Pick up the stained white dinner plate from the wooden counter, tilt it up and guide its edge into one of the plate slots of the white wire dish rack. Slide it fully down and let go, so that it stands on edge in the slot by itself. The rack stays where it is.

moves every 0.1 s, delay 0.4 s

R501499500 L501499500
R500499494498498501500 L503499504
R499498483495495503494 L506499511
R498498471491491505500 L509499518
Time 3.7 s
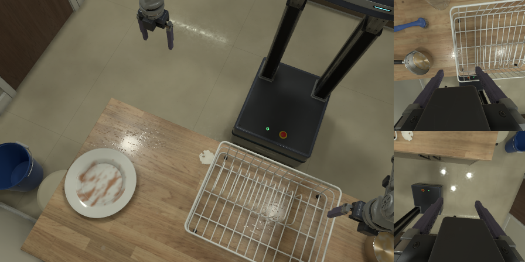C569 R470718411500600500409500541080e492656422 L599718268500600500409500541080e610656291

R497496462488489507493 L512499524
R495494458487487509500 L513499527
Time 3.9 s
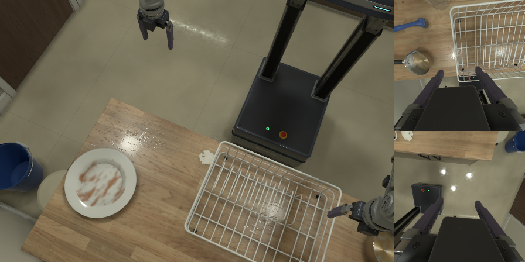C569 R470718411500600500409500541080e492656422 L600718268500600500409500541080e610656291

R494492457487487511494 L513499528
R493490459487487512500 L512499527
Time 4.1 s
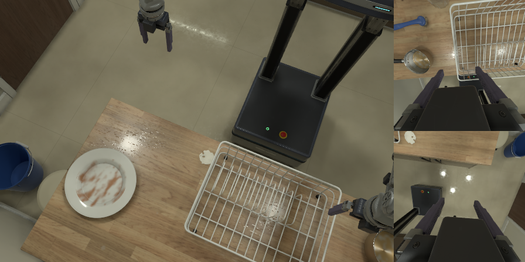C569 R469718407498600496407499537074e493656421 L601718270500600500409500541080e611656293

R492488460488487513494 L512499527
R490487461489488513500 L512499527
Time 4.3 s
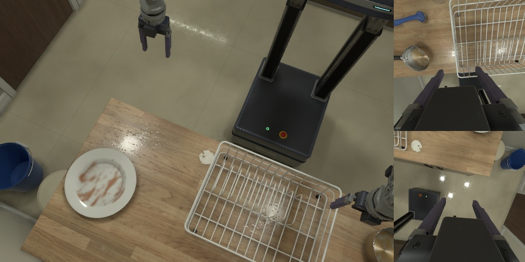C569 R468718399494599488405497530067e494656419 L603718275500600500409500541080e613656297

R489485461490488514494 L513499528
R489483463490488515500 L513499528
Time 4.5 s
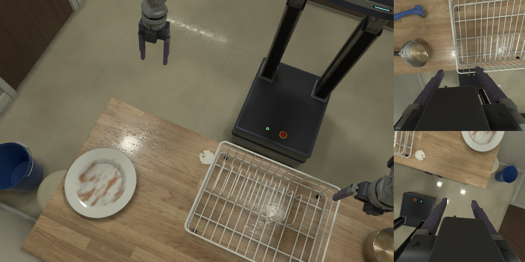C569 R467716390488597479403492521061e496656417 L605718281500600500409500541080e615656302

R490481464491489516494 L513499528
R490479465491490517500 L513499528
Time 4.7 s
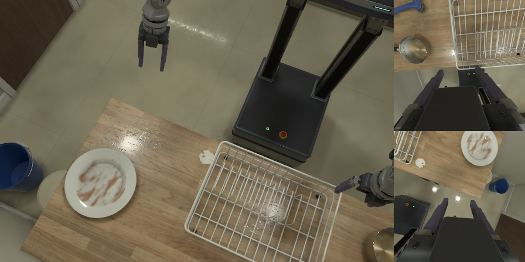C569 R465714383482594470402485514055e498656415 L608718286500600500409500541080e617656307

R489478468492490518493 L513499528
R488477471493491519500 L512499527
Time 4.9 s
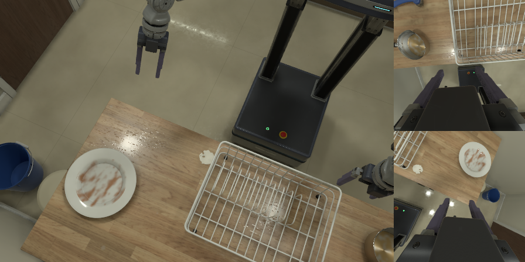C569 R463712375476590463403477507049e499656412 L610718291500600500409500541080e620656313

R488475472494491519500 L512499527
R490474473495492519500 L512499526
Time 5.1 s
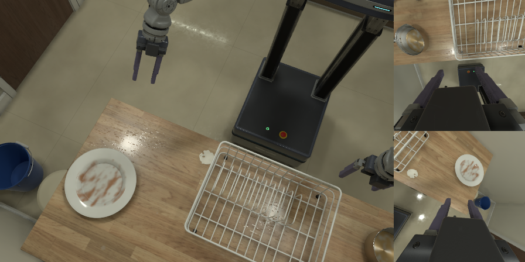C569 R460708368469584455406467502043e500656410 L612718296500600500409500541080e622656318

R491473475495493520500 L514499526
R492472476496494520500 L514499527
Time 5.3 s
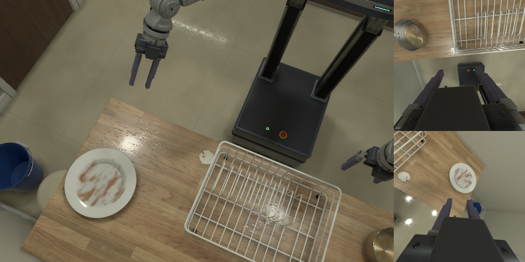C569 R458704362463578449410456497036e502656408 L615718302500600500409500541080e625656324

R492472478497495521500 L513499528
R492471480498495521500 L512499528
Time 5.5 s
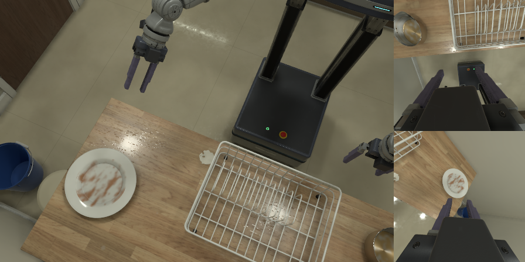C569 R456700357457571444417444494036e503656406 L617718307500600500409500541080e627656329

R493475484499496518500 L511499528
R496484491499498511500 L509499521
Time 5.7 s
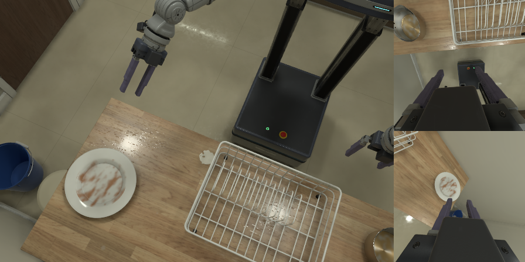C569 R454695352450563440426434492036e504656404 L620718312500600500409500541080e629656334

L505499511
hold
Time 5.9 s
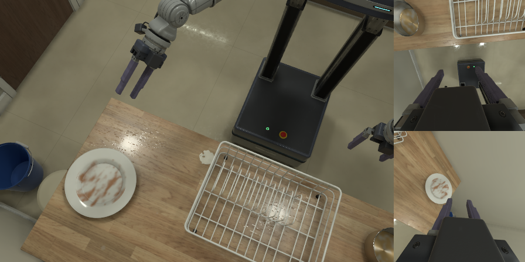C569 R452690347444555437436424491036e506656402 L622718317500600500409500541080e632656339

hold
hold
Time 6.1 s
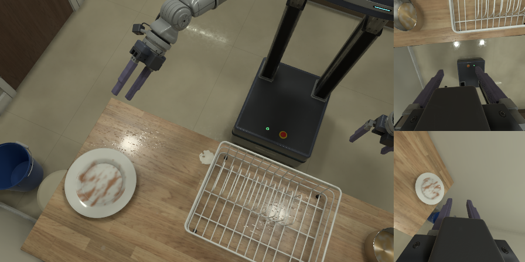C569 R451686345440548436445417490036e507656401 L624718323500600500409500541080e634656344

hold
hold
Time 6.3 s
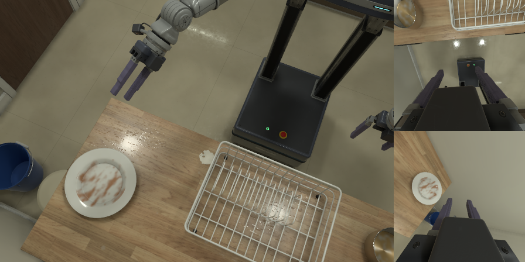C569 R451685344439547436447416490036e508656400 L625718324500600500409500541080e635656347

hold
R500495499500499503500 L505499511
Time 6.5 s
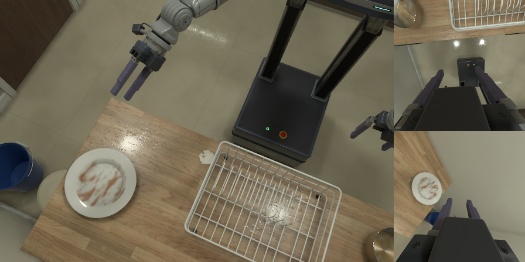C569 R451685344439546435447416490036e508656400 L625718324500600500409500541080e635656347

R500490496500499506500 L509499522
R498482492500499512500 L512499530
R495474488500498517500 L512499530
R494469486500498521500 L510499525501500500500
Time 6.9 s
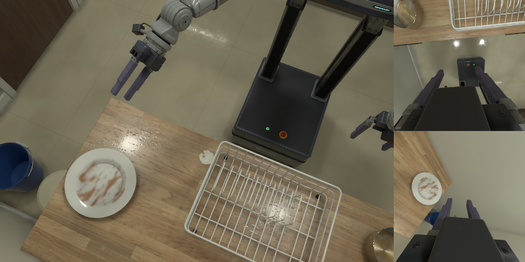C569 R451685344439546435447416490036e508656400 L625718324500600500409500541080e635656347

R494469487500499521500 L508499519
R497472490501500519500 L505499511
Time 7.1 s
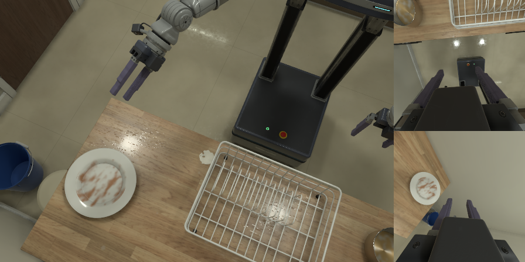C569 R450684343438544435450414489036e508656400 L626718328500600500409500541080e637656351

R498477494501500515500
R500486498500500509500
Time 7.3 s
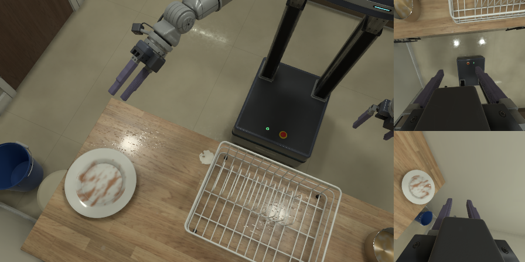C569 R450679341435537434459409489036e509656398 L629718334500600500409500541080e639656357

R500493500
hold
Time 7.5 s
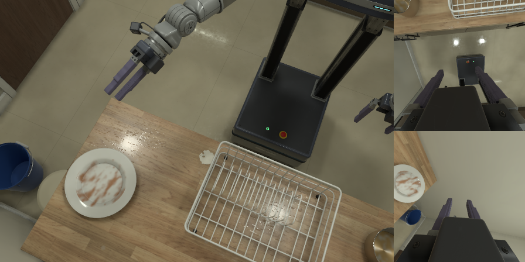C569 R448674339431528434472405488036e510656396 L630718338500600500409500541080e641656360

hold
hold
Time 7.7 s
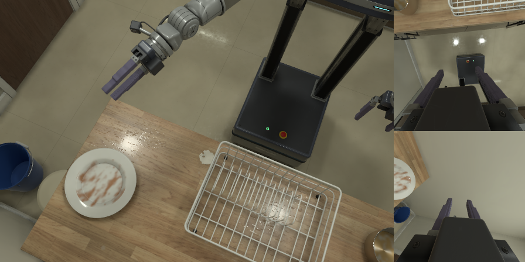C569 R448669337428521434483402487036e511656395 L631718339500600501409500541080e641656361

R501499500
hold
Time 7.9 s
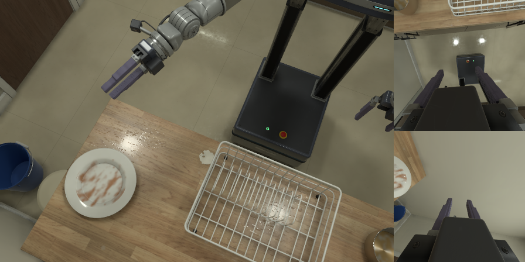C569 R448668337427519434486402487036e512656395 L631718339500600501409500541080e641656361

R501501500 L500501500
R500504500 L500504500
R500508500e500509499 L501508500e500509500
R500511500e500512499 L501511500e500512501
R501515500e501516499 L501515500e500516500
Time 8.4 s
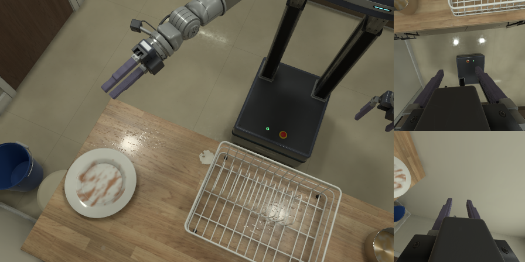C569 R448668337427519434486402488036e512656395 L631718339500600501409500541080e641656361

R501518500e501519499 L500519500e500519500
R501522500e501523499 L500522500e500523500
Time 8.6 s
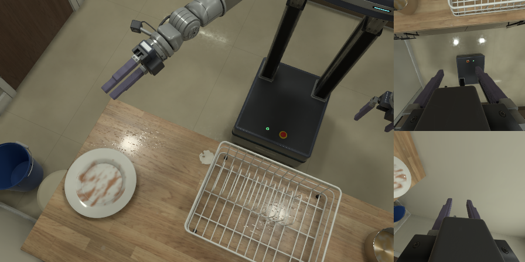C569 R448669337427519434486402487036e512656395 L631719339500600501409500541080e641656361

R500525500e500524499 L500525500e500524501
R500528500e500525499 L500528500e500525501
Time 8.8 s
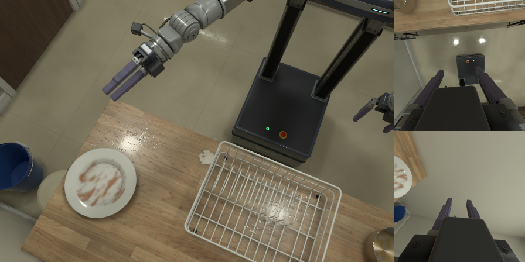C569 R448671337427519434486402487036e512658395 L631722339500600501409500541080e641658361

R500530500e500525499 L501530500e500525501
R501528500e500525499 L501530500e500525501
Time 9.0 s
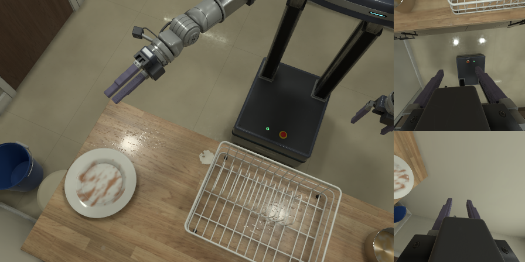C569 R448675337427519434486402488036e512662395 L631726339500600501409500541080e641662361

R501527500e500525500 L501530500e500525501
R501527500e500525500 L500531500e500525501
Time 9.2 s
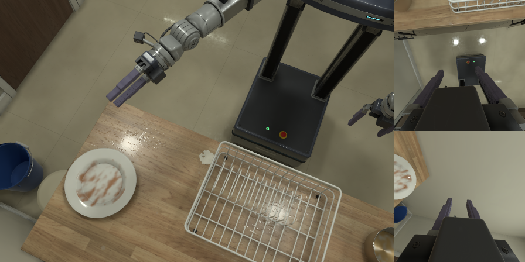C569 R448680337427519434485402487036e512667395 L631731339500600501409500541080e641667361

R500526501e500525500 L500530500e500525501
R500527501e500525500 L500531500e500525501
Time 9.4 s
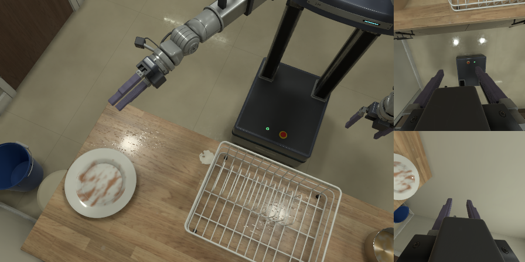C569 R448686337427520434485402487036e511672395 L631736339500600501409500541080e641672361

R500527500e500525499 L501531500e500525501
R501527500e500525499 L501531500e500525501
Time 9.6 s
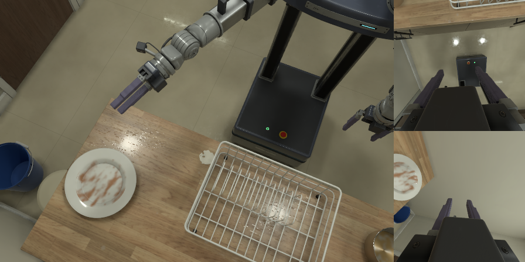C569 R448691337428520434485402487036e512677395 L631741339500600501409500541080e641677361

R501527500e501525499 L501531500e500525501
R501527500e501525500 L500531500e500525501
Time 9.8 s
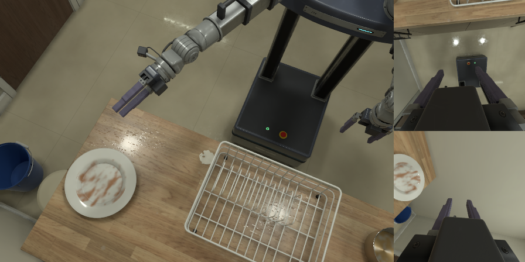C569 R448696337428520434485402487036e511682395 L631746339500600501409500541080e641682361

R500527500e500524499 L500531500e500524501
R500527500e500525499 L500532500e500525501
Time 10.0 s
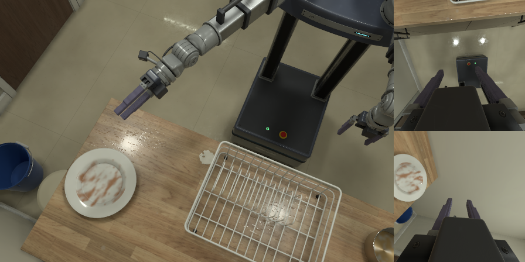C569 R448701337428521434484402486036e511687395 L631751339500600501409500541080e641687361

R500525500e500525500 L500530500e500525501
R501526500e501525500 L501531501e500525501
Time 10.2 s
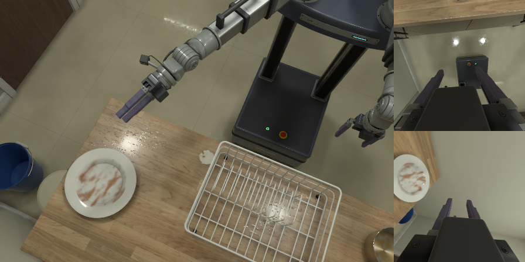C569 R448706337428521434484402486036e512692395 L631756339500600501409500541080e641692361

R501527500e501525500 L501531501e500525501
R501527500e500525500 L501532500e500525501
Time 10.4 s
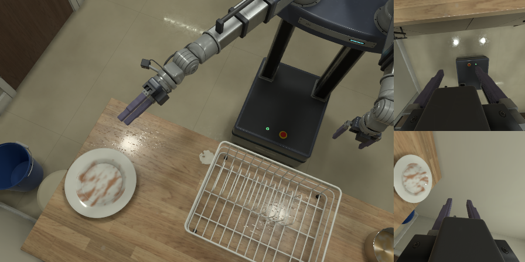C569 R448711337428521434484402486036e511697395 L631761339500600501409500541080e641697361

R500527500e500525500 L500532500e500525500
R500525500e500525500 L500530500e500525500
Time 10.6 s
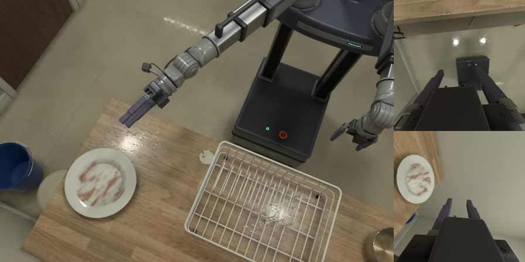C569 R448716337428521434485402486036e511702395 L631766339500600501409500541080e641702361

R500526501e500525500 L500530500e500525501
R501526501e501525500 L500530500e500525500
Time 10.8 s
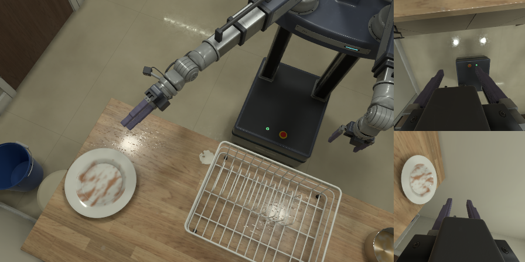C569 R448721337428521434484402486036e511707395 L631771339500600501409500541080e641707361

R501527500e500525499 L500531500e500525501
R501527500e500525499 L501531500e500525501
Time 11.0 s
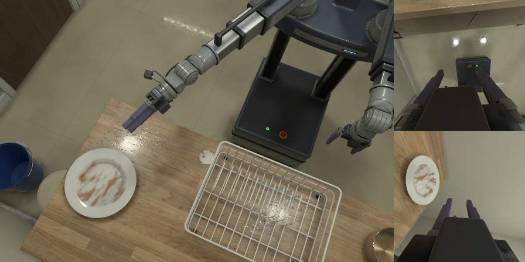C569 R448726337428521434484402486036e511712395 L631776339500600501409500541080e641712361

R500526500e500525499 L501530500e500525501
R500526500e500525500 L501531500e500525501
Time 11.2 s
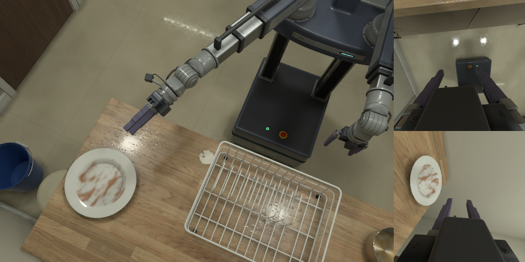C569 R448731337428521434485402486036e511717395 L631781339500600501409500541080e641717361

R500527500e500525499 L500531500e500525501
R500526500e500525500 L500530500e500525501
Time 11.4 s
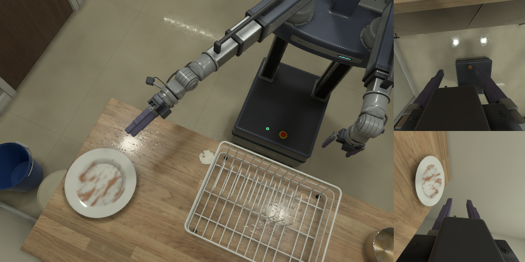C569 R448736337428521434484402486036e512722395 L631786339500600501409500541080e641722361

R501527500e500525500 L500531500e500525501
R501526500e500525500 L500531500e500525501
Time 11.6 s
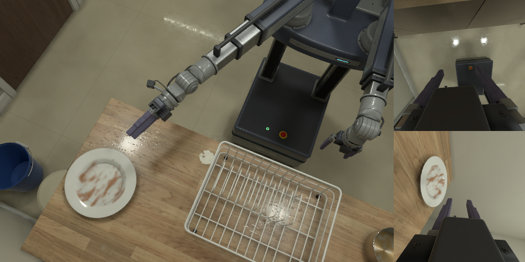C569 R448741337428521434485402486036e512727395 L631791339500600501409500541080e641727361

R501527500e501525500 L500531500e500525501
R500526500e500525500 L501530500e500525501
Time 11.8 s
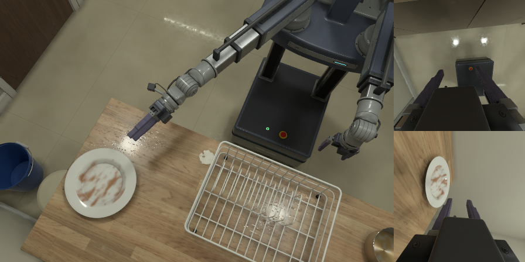C569 R448746337428521434484402486036e511732395 L631796339500600501409500541080e641732361

R500525500e500525500 L501529500e500525501
R500523500e501525500 L501527500e500525501
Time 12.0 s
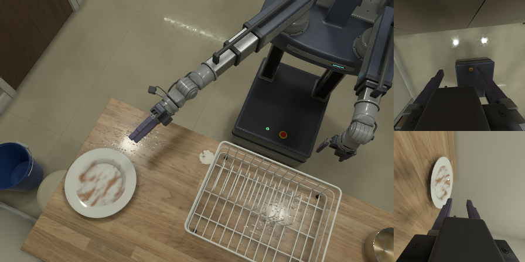C569 R448751337428521434484402486036e511737395 L631801339500600501409500541080e641737361

R500520501e501524500 L500523500e500524501
R501515501e501519500 L500518500e500519501
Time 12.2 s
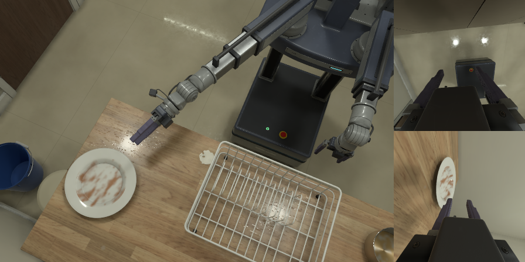C569 R448756337428521434484402486036e512742395 L631806339500600501409500541080e641742361

R501511500e501513500 L500512500e500513501
R501507500e500508499 L500507501e500508501
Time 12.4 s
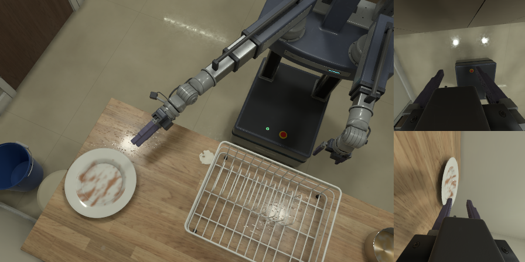C569 R448761337427520434485402487036e511747395 L631811339500600501409500541080e641747361

hold
L500501500
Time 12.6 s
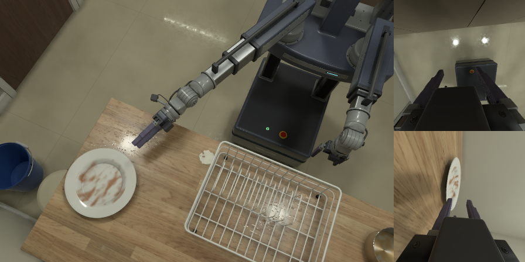C569 R448765337427519434485402487036e512752395 L631815339500600501409500541080e641752361

R500499500
hold
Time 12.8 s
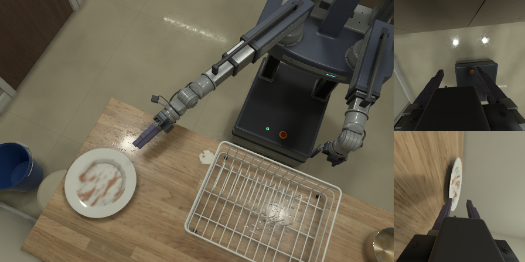C569 R448767337427519434486402488036e512754395 L631818339500600501409500541080e641754361

L501499500
hold
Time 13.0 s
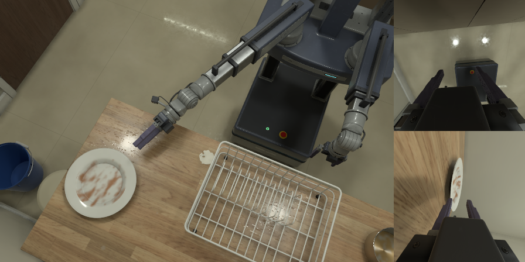C569 R448768337427519434486402488036e512756395 L631818339500600501409500541080e641756361

R500500500 L501500500
R500504500e500505499 L500504500e500505501
R500510500e500511500 L500510500e500511501
R501513500e501514500 L500513500e500514501
R501509500e501510500 L500509500e500510501
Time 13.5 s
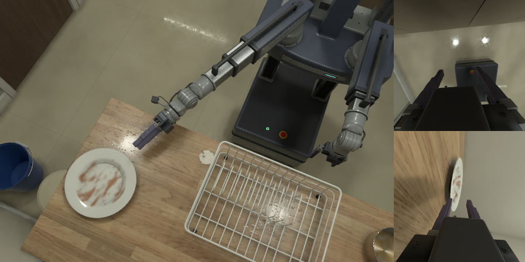C569 R448768337427519434486402488036e512756395 L631818339500600501409500541080e641756361

hold
hold
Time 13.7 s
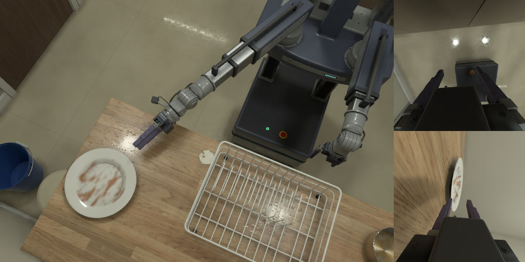C569 R448769337427519434486402487036e512756395 L631819339500600501409500541080e641756361

R492504493502500498500
R483510485504500496500
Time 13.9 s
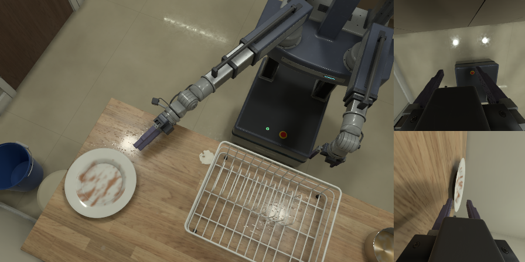C569 R448772337427519434486402487036e512759395 L631822339500600501409500541080e641759361

R474511476504500496500
R471507472
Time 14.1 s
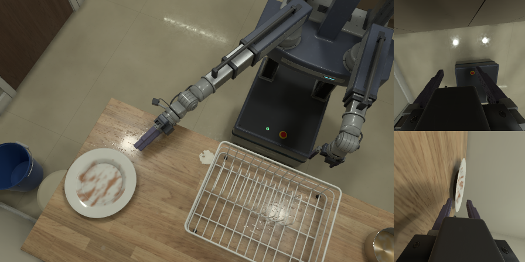C569 R448772337427519434486402488036e512760395 L631823339500600501409500541080e641760361

R474503473501500499500
R480501478
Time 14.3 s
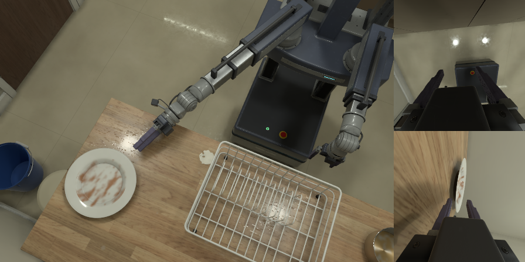C569 R446773336428521434484402486036e511760394 L631823339500600501409500541080e641760361

R487499485
R492499491
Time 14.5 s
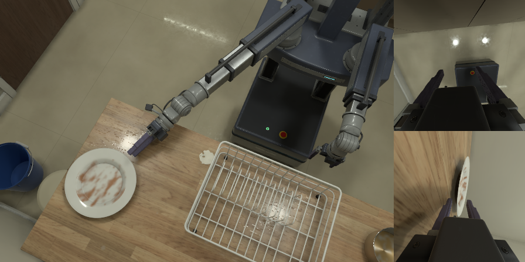C569 R441775331428524435482403484036e506760390 L631823339500600501409500541080e641760361

R496499496
hold
